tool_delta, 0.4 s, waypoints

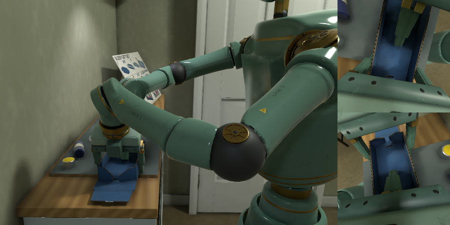R -118 321 702, -2 77 -64, -100 -1 3, 0. L -120 324 645, 0 94 34, 100 0 -2, 95. Base. Camera 349, 0 26 96, 100 -1 0

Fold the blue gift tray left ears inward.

R502500482500499500500 L499499503500500501495 B500501500
